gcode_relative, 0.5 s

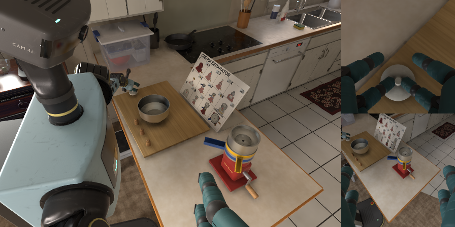R 308 -296 661, 40 75 -53, 89 -45 4, 112, tips 19 -66 131, 19 66 131, -19 66 131, -19 -66 131. L 188 772 63, 36 58 -73, 85 -53 0, 35, tips 19 26 131, 19 -26 131, -19 -11 129, -19 11 129. Base. Camera 198 -347 864, 15 71 -69, 98 -21 0

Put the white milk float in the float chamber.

T2 G91 G1 X0.5 Y-0.7 Z30.6 A0.0 B0.0 C0.0 S35.5
